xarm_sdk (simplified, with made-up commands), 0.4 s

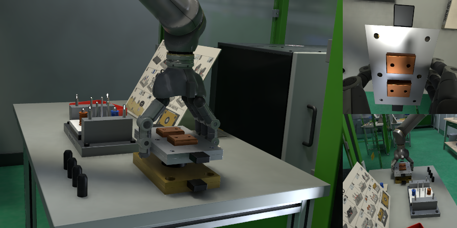R 548 -462 67, 0 0 -100, 99 -16 0, 118, tips 0 -73 176, 30 68 178, 0 68 178, -30 68 178. Camera 41 -1190 340, 55 81 -22, 83 -55 5
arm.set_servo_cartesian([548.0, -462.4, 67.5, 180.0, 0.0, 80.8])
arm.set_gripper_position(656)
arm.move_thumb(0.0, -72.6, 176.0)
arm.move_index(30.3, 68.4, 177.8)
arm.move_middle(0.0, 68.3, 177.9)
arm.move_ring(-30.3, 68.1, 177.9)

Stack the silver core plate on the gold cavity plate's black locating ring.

arm.set_servo_cartesian([546.6, -461.4, 68.6, 179.9, 0.1, 80.8])
arm.set_gripper_position(572)
arm.move_thumb(0.0, -36.8, 175.9)
arm.move_index(30.3, 47.4, 178.3)
arm.move_middle(0.0, 48.3, 178.4)
arm.move_ring(-30.3, 47.1, 178.4)
